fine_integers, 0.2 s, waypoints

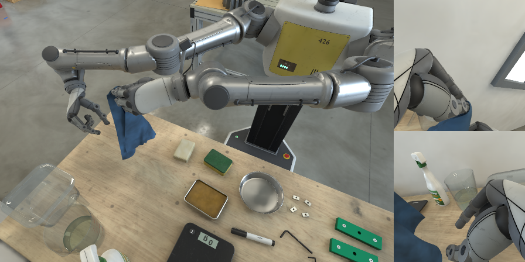R 687 -530 180, -2 82 -57, 100 4 1, 16, tips 15 28 134, 16 73 135, 7 47 80, -11 43 71. L 673 -398 381, -6 -91 -40, -97 14 -18, 0, tips 18 -46 135, 18 -57 136, 7 -48 68, -11 -47 60. Camera 948 -49 759, -54 -26 -80, -44 90 1
68701,-53018,17969,-16036,-16747,-8530,1611,1485,2785,13391,1644,7317,13516,720,4717,7999,-1080,4327,7137,67304,-39797,38066,13160,-17111,10596,0,1774,-4608,13474,1766,-5736,13617,721,-4849,6778,-1077,-4705,6021

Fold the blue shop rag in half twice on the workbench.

70751,-51508,18322,-15305,-17177,-8590,1626,1449,2775,13388,1632,7338,13514,715,4710,8001,-1080,4372,7095,67316,-39814,38065,13161,-17113,10598,0,2248,-8075,11724,2547,-2208,11723,721,-4825,6776,-1076,-4713,6024
